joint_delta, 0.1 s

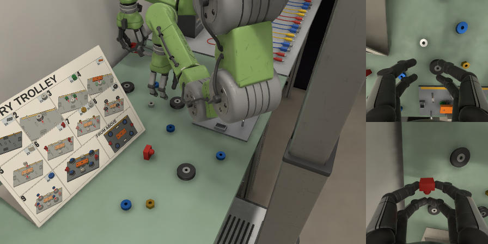R joints 0 10 55 33 139 120 -49, 585 -199 96, 0 0 -100, -99 -13 0, 24, tips 18 -20 146, 18 21 146, -18 6 141, -18 -6 142. L joints -40 -21 57 72 128 137 -101, 363 -43 84, 0 0 -100, 0 -100 0, 42, tips 18 29 147, 18 -29 147, -18 -29 147, -18 29 146. Torso joints 814. Base. Camera -77 725 785, 32 -65 -69, -90 -44 0

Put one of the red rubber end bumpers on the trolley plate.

R500504503494494510493485t500517493i500476491m500492496r500508496 L500501499499500499500499t500500500i500500500m500500500r500500500 B500500500
